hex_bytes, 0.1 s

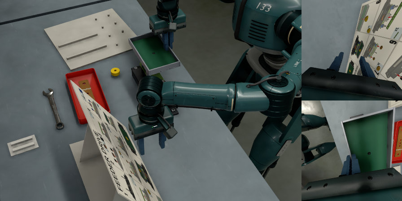R 40 938 1245, 2 100 0, -93 2 -37, 4. L -16 971 831, 0 100 1, -93 0 -38, 50. Base. Camera 1128, -1 69 72, 100 2 0

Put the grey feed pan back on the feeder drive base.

7F480181D800800800FFF8008008008008008008C5800800800
